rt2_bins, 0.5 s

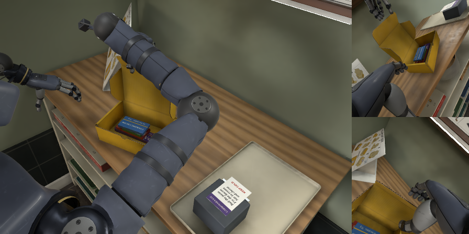R 594 -4 1197, 20 -1 -98, 98 1 20, 64, tips 15 8 124, 21 86 126, 4 86 125, -13 86 121, -28 90 109. L 449 248 1024, 12 -13 -98, -63 76 -18, 96, tips 15 24 116, 22 -118 116, 4 -119 118, -12 -119 114, -28 -114 95. Base. Camera -72 -450 1653, 69 31 -66, 44 -90 3

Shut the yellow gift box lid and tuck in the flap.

0 134 128 98 129 128 128 86 128 128 128 128 128 128 128 128 128 128 128 128 128 128 128 128 128 128 128 128 128 0 128 128 128 128 128 128 128 128 128 128 128 128 128 128 128 128 128 128
